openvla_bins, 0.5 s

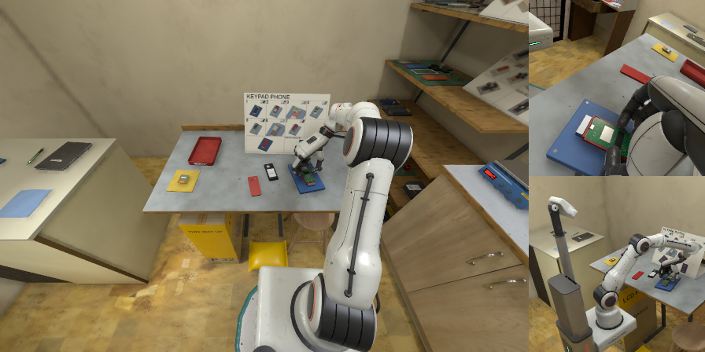R 198 -8 828, 5 80 59, -97 17 -15, 19, tips 24 38 154, 24 95 156, 9 61 95, -14 58 85, -30 58 77. Base. Head 3 49. Camera 650, 0 -65 -76

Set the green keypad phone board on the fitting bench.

126 121 118 128 128 128 30 128 127 129 128 129 129 128 129 128 128 129 128 128 128 128 128 128 128 128 128
